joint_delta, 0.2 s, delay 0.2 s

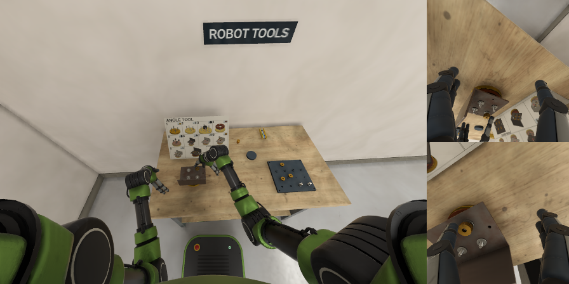R joints -25 13 88 29 -74 131, 527 42 79, 0 0 -100, -31 -95 0, 126, tips 0 -79 144, 12 74 146, -12 74 146. L joints 20 -13 119 5 -64 -165, 447 307 97, 13 -22 -97, 86 50 0, 126, tips 0 75 145, 12 -74 147, -12 -74 147. Torso joints 708. Base. Head 0 52. Camera 108 2 887, 62 0 -78, 0 -100 0

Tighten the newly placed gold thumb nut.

R522481524507485484494t500508503m500499500 L500500501500500500500 B500500500 E500500
